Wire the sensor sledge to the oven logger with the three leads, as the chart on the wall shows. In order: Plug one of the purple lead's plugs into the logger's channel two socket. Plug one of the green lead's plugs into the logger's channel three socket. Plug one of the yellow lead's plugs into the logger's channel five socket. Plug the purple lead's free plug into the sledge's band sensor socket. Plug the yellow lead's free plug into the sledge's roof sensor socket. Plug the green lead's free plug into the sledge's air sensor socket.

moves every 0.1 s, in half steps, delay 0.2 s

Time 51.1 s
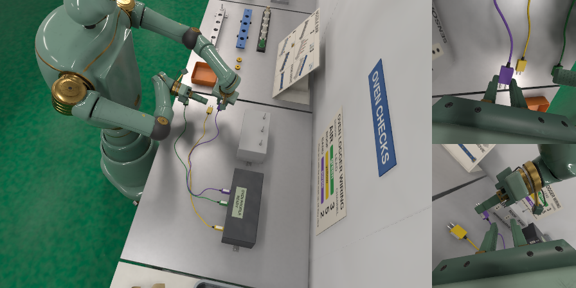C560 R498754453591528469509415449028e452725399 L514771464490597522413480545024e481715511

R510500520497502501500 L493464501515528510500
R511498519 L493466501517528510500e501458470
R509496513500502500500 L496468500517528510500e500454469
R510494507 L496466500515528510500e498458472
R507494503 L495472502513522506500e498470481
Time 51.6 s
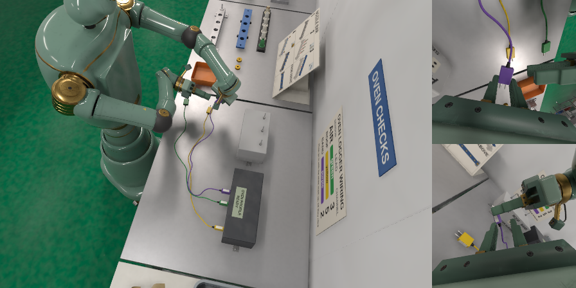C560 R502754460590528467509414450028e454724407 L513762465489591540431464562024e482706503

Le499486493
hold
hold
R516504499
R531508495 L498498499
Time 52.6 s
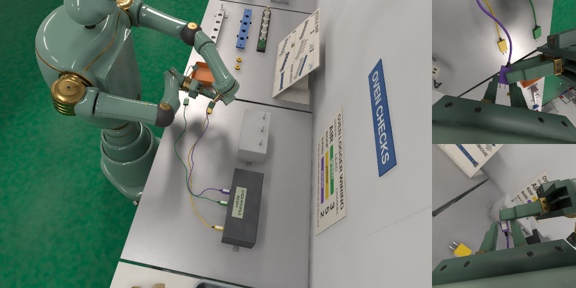C560 R509755460590528467508414450028e456718409 L512757466491586549442455568024e481699499

hold
hold
R497498501500498500472
hold
hold
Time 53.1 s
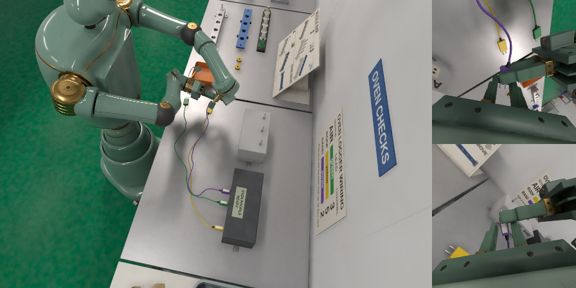C560 R512756459590528467508414450028e456717409 L512757466491586549442455568024e481699499

hold
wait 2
L500498500499500502518
hold
L498498499500500500500
L498498499
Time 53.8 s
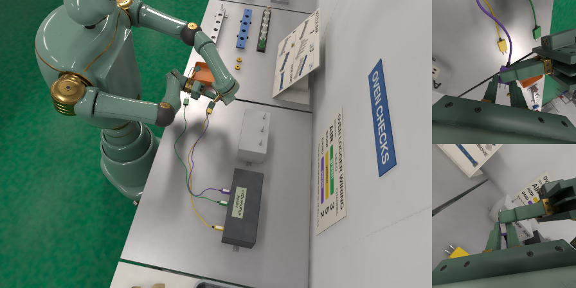C560 R512756459590528468509414450012e456717408 L512757466491586550443455568024e481700499

L500490496
L502476487e495476482
R501500489504504502500 L502466487498498499500e497466488
R501504470513508504500 L503464499495494497500
R504508455521512508500 L502474519491490496500
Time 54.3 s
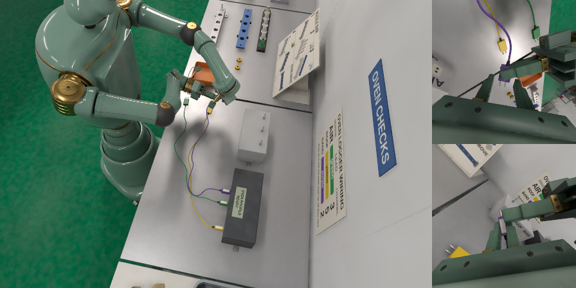C560 R512756459590528468509414450012e456717409 L513754464490586549443455568042e481697497

R504508451526514510500e500494453 L503490539489486495500
R502508450530516512500 L502502550487484494500
R502508450530518512500 L501506554487484494500
R501510452529518514500 L498508550487484496500
R500510449529516514500 L500510551487484496500
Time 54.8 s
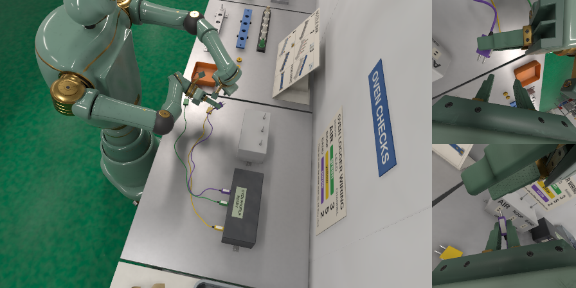C560 R513758447584542465509427432012e456716398 L513750471490591541434463566042e485692510

R500510449530516512500 L500512551489484495500
R501510452530518512500 L498514550489484495500
R502510450528518511500 L491520542487484496500
R502510450530516512500 L483530530487484496500
R503510453530516512500 L477536507489486495500
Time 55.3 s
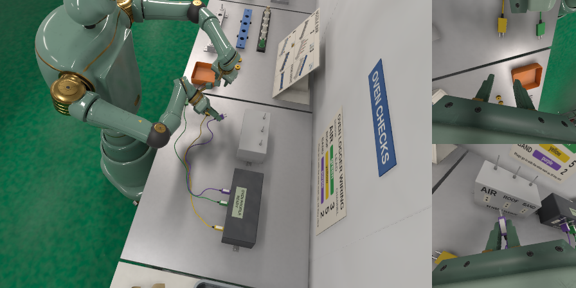C560 R513761434571562467504450413012e453716384 L513753484490595528423475558042e486695531

R503510453530516512500 L474536481489486495500
R502510454530516512500 L475532464487484494500
R502510454530516512500 L475530455487484494500
R504514455530516512500 L477530456487486494500
R505520458530516512500 L480532459487486494500
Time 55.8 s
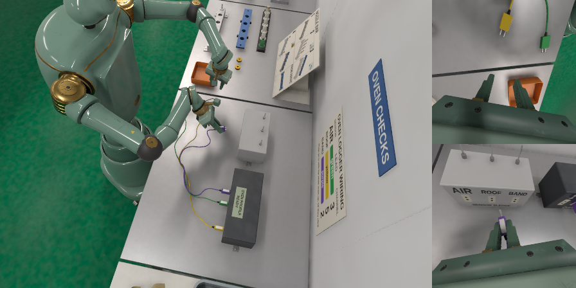C560 R514765420558578477493477403012e448715370 L507763483493599515414486549042e484703540

R512530466526514510500 L481536462487484494500
R523542480518510509500 L483538465487486494500
R532540489509506504500 L488536474489488495500
R537524493 L493532488492492498500
R527510495501500498500 L495522496
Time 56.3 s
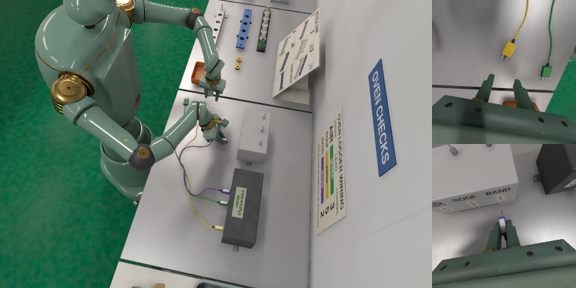C560 R517773411546588491481500402012e443717364 L502773471497600503407496537042e482711538

L498510499498500499500
R500498500
hold
hold
hold
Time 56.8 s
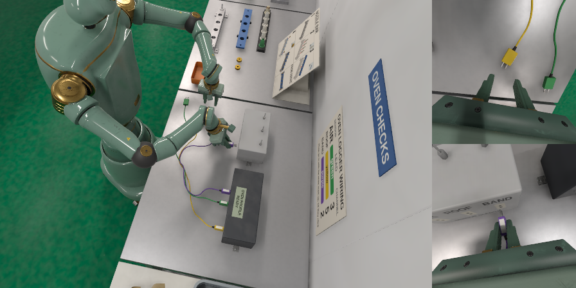C560 R523776409546588492480502402012e444718367 L501778469498600499406499533042e481715538

hold
R499498502
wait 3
R501500498 L494504486500512500500
R504502495 L489512472500524500500e499516475
R509502495 L490516471501528498500e496522471
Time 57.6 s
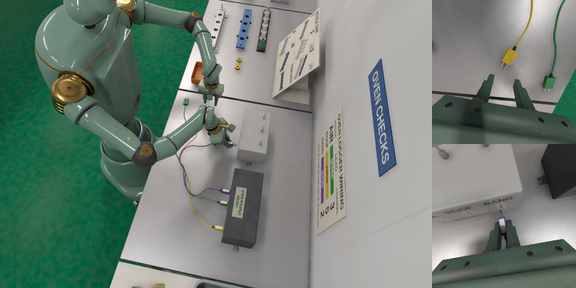C560 R523776410546588492480501402012e444718367 L501778469498600499406499534042e481715538

R512500494 L491520473501528498500
R513498495 L493526481500524500500
R514498498 L495532491500518500500
R510498498 L497530496498510499500
L500526500
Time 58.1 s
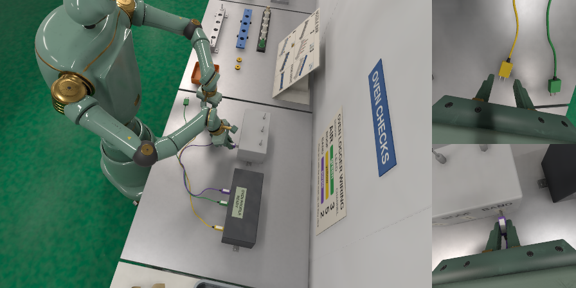C560 R525777408546588492480501402012e445718368 L499782463498600500416499554042e480720531

L502514501
hold
hold
R508498497
R515498496
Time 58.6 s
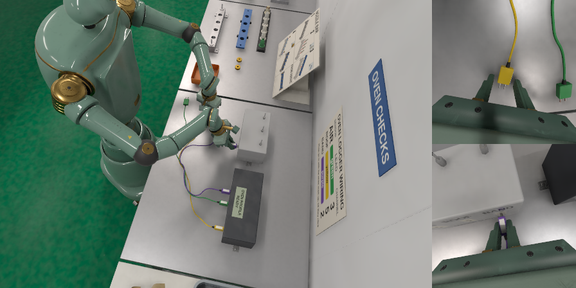C560 R527777408546588492480501402012e445718369 L499789462498600500419499559042e479723530

R518498495
R520498494
hold
hold
hold
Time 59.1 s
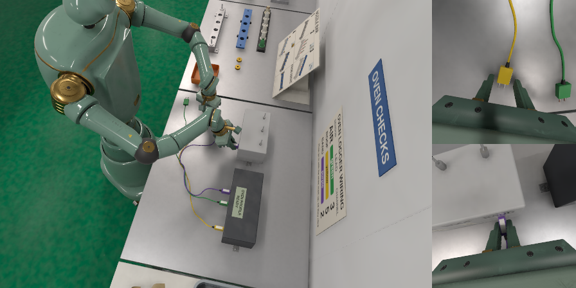C560 R529777408545589492480501402012e446718370 L499788462499600500419499559042e479723530

R505498498
R501498498499500497516 L503500499502500501460
R500498500 L500500500502500501460
L498500499500500500470
R497500501
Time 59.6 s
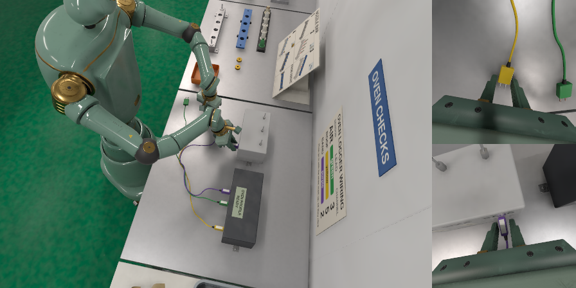C560 R529777408546589492480501402023e446718370 L499789462498600500419499559031e479723530

R495496502 L498498499
R483472503498500499500 L498488499
R471448506495498497500 L497476501
R468446507487492489500 L496468503502500501500
R471452508479488483500 L499464502504502500500
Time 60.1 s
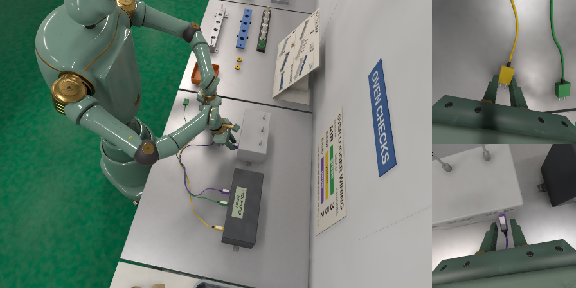C560 R526773408547588491480500402028e446717368 L499787462498600500419499559024e479722530

R472458511475486483500 L501460503508504502500
R470462517473486482500 L502458505510506503500
R468462520473484482500 L505458509512506503500
R467464522475484483500 L510458511513506502500
R467466522474484485500 L514460513513506502500
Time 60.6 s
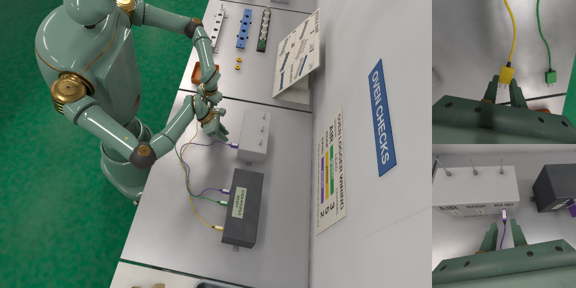C560 R518760412561576480491482402028e444713363 L500777463497600506421494561024e482715529

R466466524472484484500e508490506 L516462517512506503500
R463466526471484486500 L521464517512506503500
R462466528473486487500 L521464512511506501500
R465468527472486489500 L519464498511506501500
R466466530470486488500 L518466486513506502500
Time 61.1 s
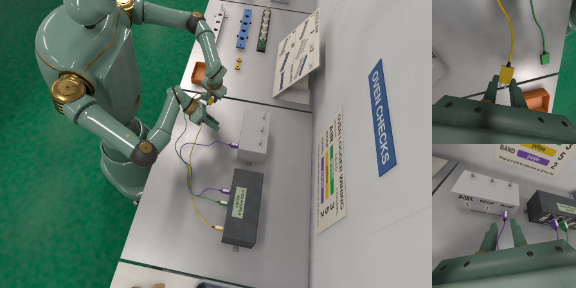C560 R510752417574562474501460408028e445711364 L504767467496598517425486564024e485706526

R466468534470486488500 L516470477513506502500
R467472540469486490500 L512472470511506501500
R475478548469488490500 L509476469511506501500
R483484558470488488500 L508478466511506501500
R495496562468488489500 L508480466511506501500
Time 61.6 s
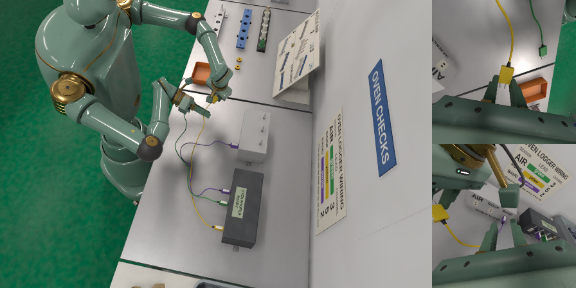C560 R500743426584545471507436423028e448713371 L508758463495596528429477567024e485698514

R501506563468488489500 L507484468511506501500
R500518560470488488500 L504488473509504500500
R501530554472490489500 L502488477506504501500
R512534535478492491500 L501490480506504501500
R523532516483494494500 L501492485
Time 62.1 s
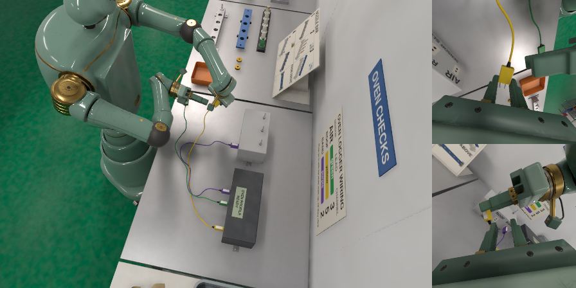C560 R499743443592526470506416447028e453719388 L511753455495593538433469567024e481695497

R519518502492496498500 L500496491503502499500
R506504501
L497498501500500500500
hold
hold
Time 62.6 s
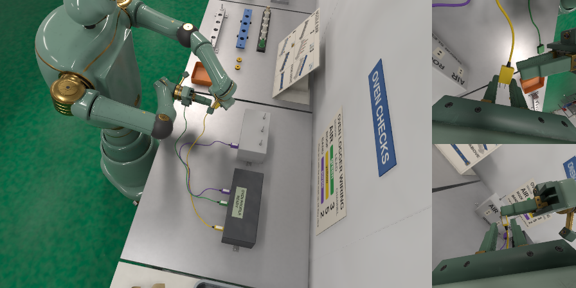C560 R502749448594518471504409459028e455717395 L511752452495591541435466568024e478694490

hold
R513502491e507480499
R526506484e510468498
R529506485e509472500
R527502491501500498500e507478503
R518500495
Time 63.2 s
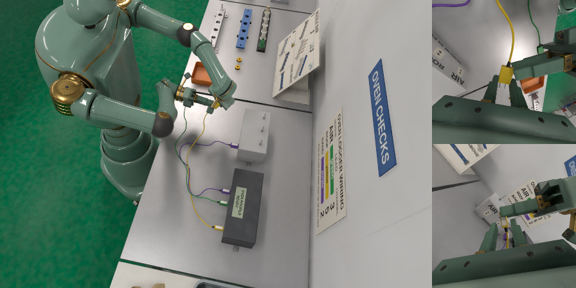C560 R504749446594518471504409458028e457713395 L511751452495591541434466568024e478694491

R512498497
R505500498
hold
hold
R498498499499500502472
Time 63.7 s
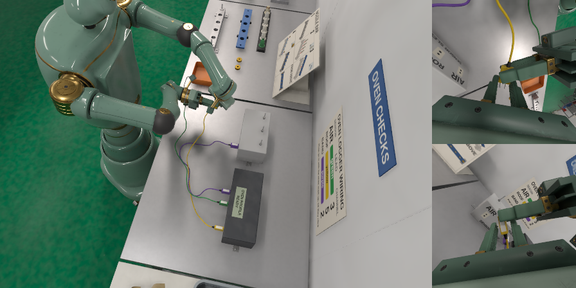C560 R510750444594517471504409458028e458709395 L511751452495591541434466568024e478694491

hold
hold
hold
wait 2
L500500500500500500518
hold
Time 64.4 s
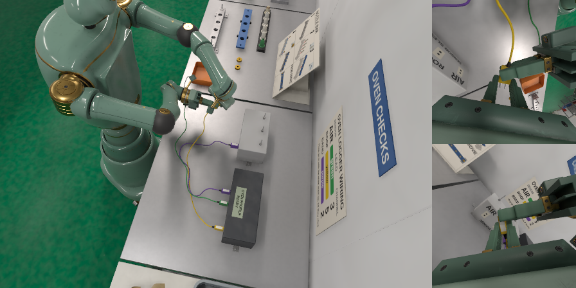C560 R510750444594518471504409458012e458709395 L511752452495591541434466568024e478694491

hold
R499500502
L500488496
L500468487
R495498493504502500500 L499460493498496499500
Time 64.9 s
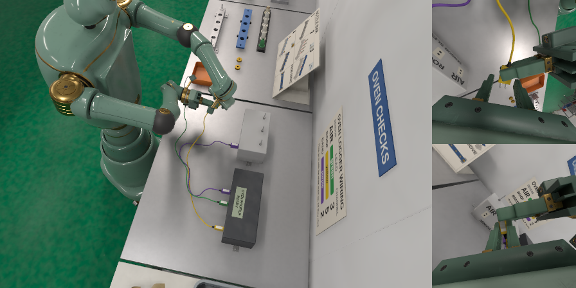C560 R510750444594518471504409458012e458709395 L511752452495591541435466568042e478694490

R486500478513506504500 L494466517495492497500
R481502471520512510500 L487480540493488497500
R483504470525516512500 L483494554491484496500
R487506467530516512500 L482502560490482497500
R487508467529516514500 L483506563492482498500
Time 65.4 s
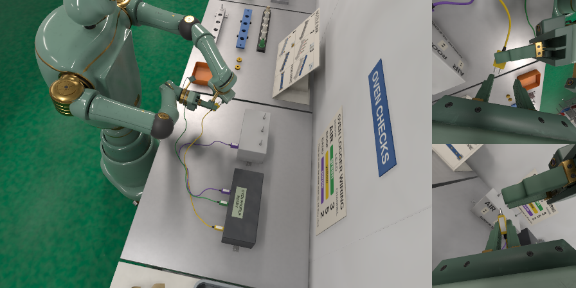C560 R508751440592524469506414450012e457711390 L510744454495593537430470565042e481688497

R489508468529516514500 L483508563492482498500
R493512468529516514500 L482510565490484497500
R500514471529518514500 L482512565490484497500
R511516477530518512500 L479514561493482497500e498516583
R518518482530516512500 L476516559493482497500
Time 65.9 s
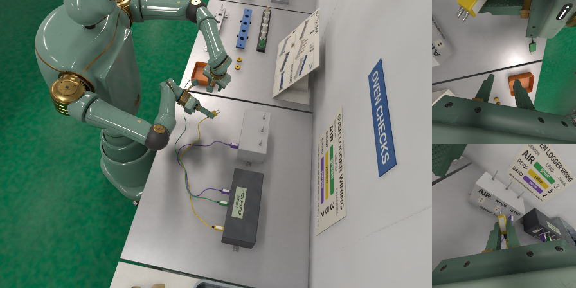C560 R505753431582545465507432427012e453713380 L505746471493596528420478555042e486687522

R520516490529514514500 L470520557490484497500
R523516498529516514500 L463522553490484497500
R524516501529516514500 L458526546492482498500
R521518501530516512500 L452532530492482498500
R522522500531516513500 L447536512491484496500
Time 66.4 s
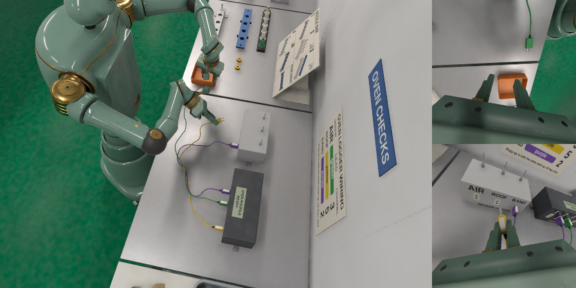C560 R510759427569565468501456410012e452713377 L497751486494598518411486543042e483692545

R521524499531514515500 L445538498491484496500
R518524500529514514500 L446538487490484497500
R518524500530516512500 L448540479490484497500
R515526501530516512500 L450540476493484497500
R515534501526514510500 L456542476493484497500
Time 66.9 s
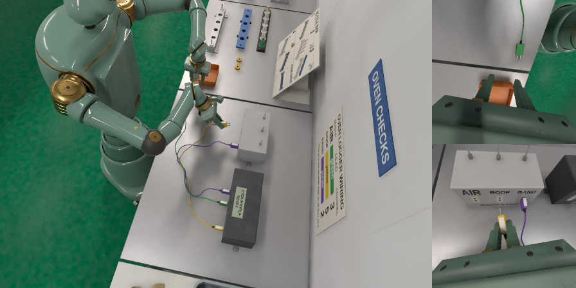C560 R516765427555581480490482402012e451714376 L483762488495600508405493529042e480699554

R521544497518510509500 L461546479490484497500
R529538496511506505500 L470544488490488497500
R533524496 L483538494495492497500
R527508495 L490526497
R512500497
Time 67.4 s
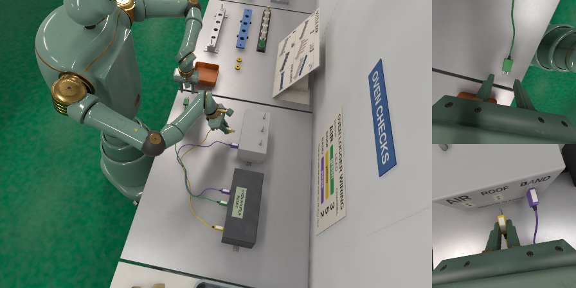C560 R521775427545589491480500402012e450719379 L473773482498600501401498516042e479708553

hold
hold
L500500500
R503500499 L500510500e494516504
R505500498501498498500 L499526502e489526504
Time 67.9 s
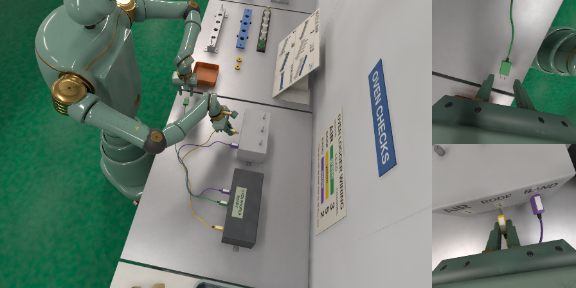C560 R526777427545589492479501402012e451719381 L471777482499600499401499514042e478711553

R510500498 L498538504e489526504
R511498496 L499540502
R512498497 L500534500
R514500498 L500524500498500499500
R512498499 L497512501
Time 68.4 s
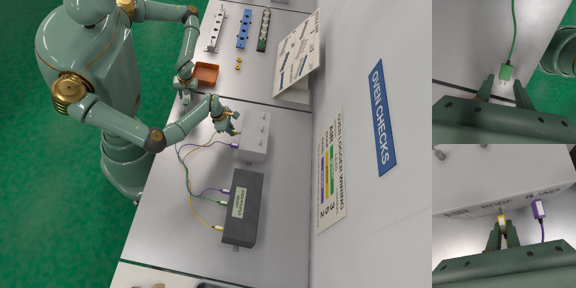C560 R528777426546589492480502402012e451719381 L471786482498600500401498514042e476716553

L499504502
hold
hold
R509498500
R515498496
R520498496
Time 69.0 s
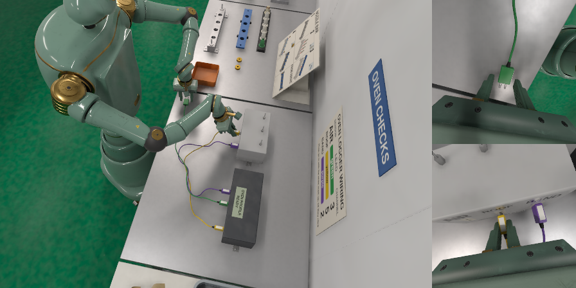C560 R530777425546589492480502402012e452718383 L471789482499600499401499514042e475719553

R522500495
hold
hold
R515500496499500497500
hold
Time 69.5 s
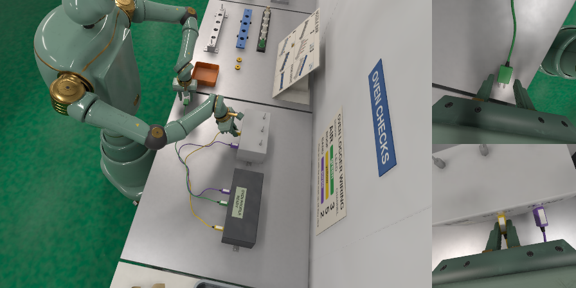C560 R532777425545589492480502402012e452718384 L471788482499600499401499514042e475719553

hold
R508500497
R503500499499500497516 L503502499500500500460
R501500498 L503500499500500500460
L500500500500500500463
R497498501
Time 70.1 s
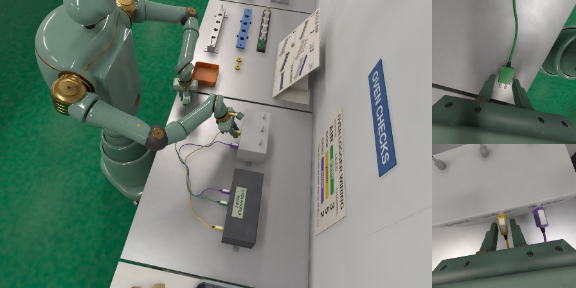C560 R532777425546589492480501402028e452718384 L471789482499600499401499514025e475719553

R495494502 L497494501
R483472503498498499500 L499476502500502500500
R471448506495496497500 L501454503502502501500
R463450507488488492500 L505438503507506503500
R463464507479482488500 L516432503510512507500
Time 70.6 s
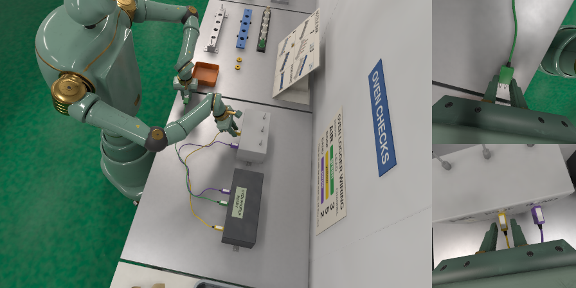C560 R530775425546588492481501402028e452717382 L471786482499600499401499514024e475717554

R460480505476478486500e495488478 L534436508509516509500
R454494507475478488500 L552448512509516509500
R454504509475478488500 L560456509512514508500
R454508507474480485500 L563460504510514507500
R453508506474480485500 L565462489510514507500
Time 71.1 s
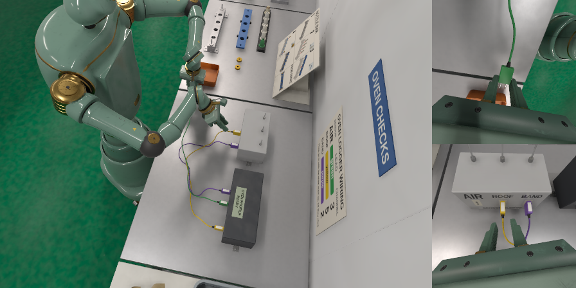C560 R518766427559579484498482402028e450714375 L480769485492599507404491526024e480705552

R454506507476478486500 L564466473511514505500
R454502507476478486500 L563470462511514505500
R453500506475480488500 L559474455510514507500
R454494509473482487500 L552476452508514506500
R455486510474480485500 L548476447509514504500
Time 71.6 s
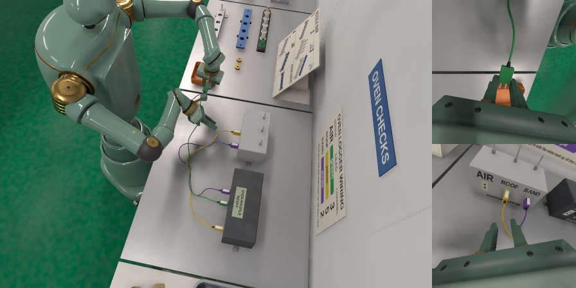C560 R506768429573565481514458410028e448717372 L498759479486597519409480537024e485697539

R456478512476480486500 L544478446509514504500
R461470517476482486500 L540480448509514504500
R474466530475482483500 L531484459508512502500
R486464542475480483500 L523490471504508500500
R499468548474480485500 L511496486
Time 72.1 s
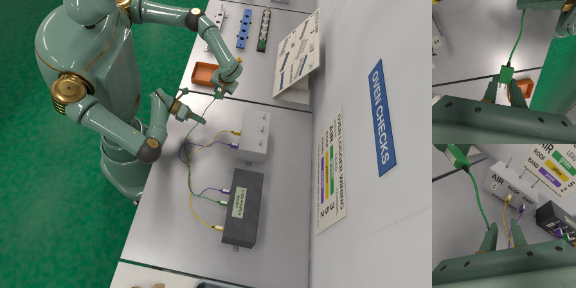C560 R495762433585550482522436427028e447720372 L511753466483594529417470547024e485693513

R509470551475480483500 L502498496500502500500
R515474552475480483500
R520474550475482483500
R525474550475482483500e529460545 L500500500
R528478547477480484500
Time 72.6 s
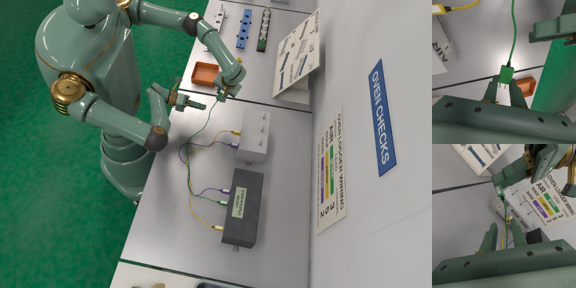C560 R496753446594531489522417449028e452718382 L513752463483594531418469549024e484693505

R535484539482484487500
R535488528486488491500
R522492515
R507498503498498499500
hold
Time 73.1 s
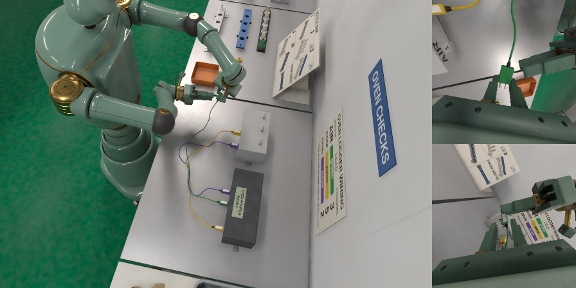C560 R505749457598518498516407468028e458707393 L513752463483594531418469549024e484693505

hold
R514502498
R531504495
R533504496
R528504498
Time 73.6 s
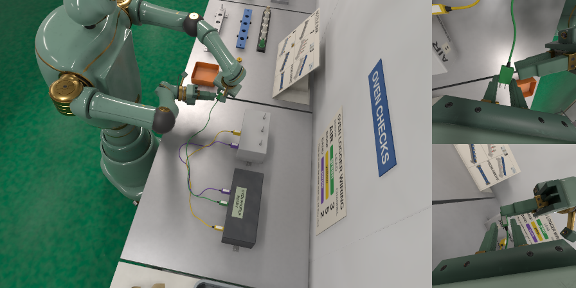C560 R507749457598518498516407468028e458706394 L513752463483594531418469549024e484693505

R521502499
R514502498
R507502499
hold
hold
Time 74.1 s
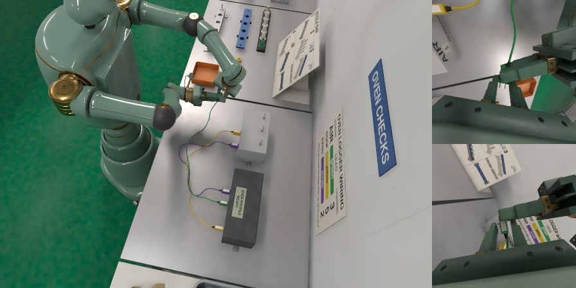C560 R515750456598518498516407468028e459703395 L513752463483594531418469549024e484693505

R497498501502500501472
hold
R498500499500500500500
hold
hold
hold
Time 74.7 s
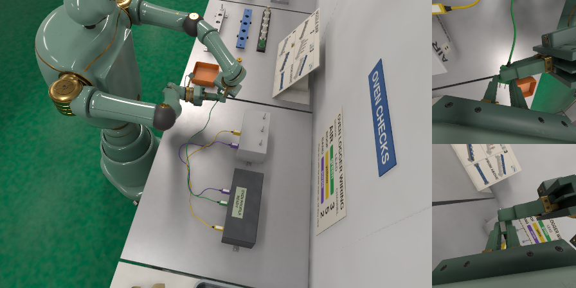C560 R515750456598518498516407468012e459703395 L513752463483594531418469549024e484693505

L500496500500500500518
hold
hold
L497500501
L498494499
L503482495
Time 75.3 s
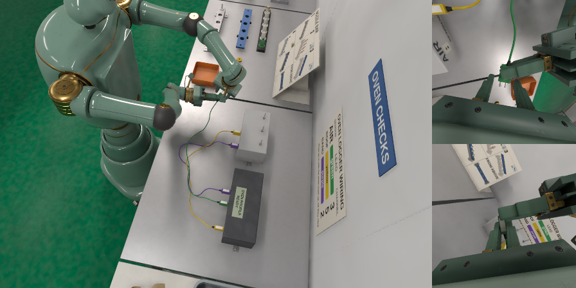C560 R515750456598518498517407468012e459703395 L513752463483594531418469549042e484693505

R502502496504504502500 L504470491
R508508488512508508500 L503464488500498500500
R512512484519514511500 L504460491499498497500
R510512483523520513500 L507460499497496496500
R509512486524520514500 L510460511496494498500
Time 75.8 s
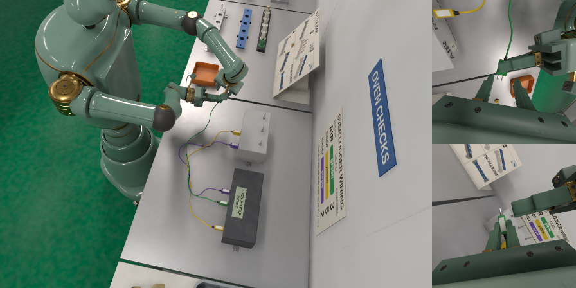C560 R516752454597522495519410461012e459704395 L514745461483594530418470548042e483689502

R508514488526520515500 L510462520496494498500
R506514487528522516500 L511464523497496496500
R506514487528522516500 L510466525496496498500
R505512489526522515500e498506499 L509464527496494498500
R505514489526520515500 L509466527497494496500
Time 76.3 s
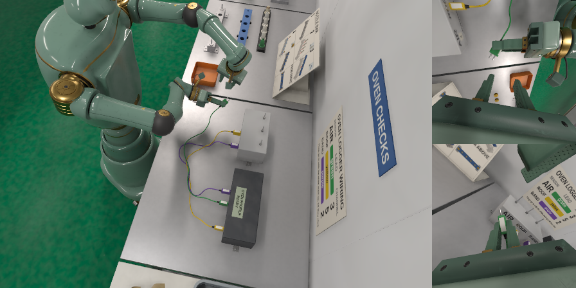C560 R518756451592537484521423439012e458709393 L517736464485595527415473546042e484683507

R504512491526520515500 L511470528497494496500
R504512491526522515500 L513472528496494498500
R504514491526522515500 L517480528496494498500
R504514491526520515500 L518496527496496498500
R504514491526520515500 L517510519496496498500
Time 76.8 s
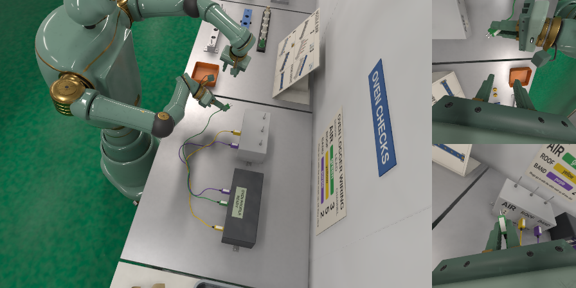C560 R520760448581555478515445418012e457711393 L520727472486596523412477542042e484677515

R506516492526520515500 L514520511497496496500
R505516494526520515500 L511524505499496497500
R503516493526522515500 L506522501
R503516495526522515500 L504516497
R502516496528522516500
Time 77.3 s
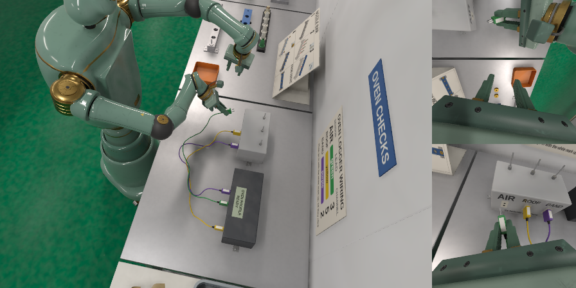C560 R521765446567571479504469405012e456713392 L525730476487597520410480539042e485680518

R501516498528520516500
R503516499526520515500
R507522499523518513500
R516534499518514509500
R527534495511508505500
